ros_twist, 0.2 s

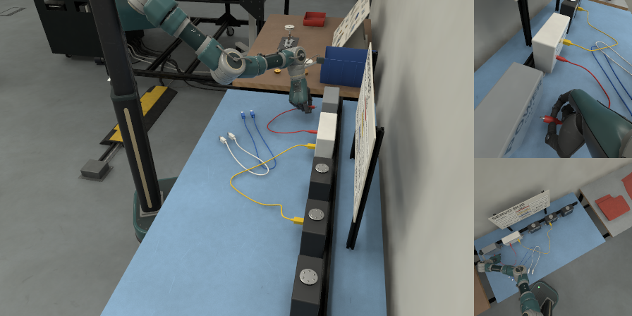R 638 -204 34, 47 10 -87, -45 -83 -34, 2, tips 17 34 107, 20 56 108, 7 46 62, -10 43 55, -22 42 50. Base. Camera 118 -1442 845, 13 77 -63, 98 -19 -3

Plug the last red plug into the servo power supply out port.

twist: {linear: {x: 0.036, y: -0.015, z: -0.005}, angular: {x: 0.01, y: -0.05, z: -0.07}}
gripper: {position: 0.000}
thumb: {thumb_x: 0.000, thumb_y: 0.000, thumb_z: 0.000}
index: {index_x: 0.000, index_y: 0.000, index_z: 0.000}
middle: {middle_x: 0.000, middle_y: 0.000, middle_z: 0.000}
ring: {ring_x: 0.000, ring_y: 0.000, ring_z: 0.000}
little: {little_x: 0.000, little_y: 0.000, little_z: 0.000}
cmd_vel: {linear: {x: 0.000, y: 0.000}, angular: {z: 0.00}}
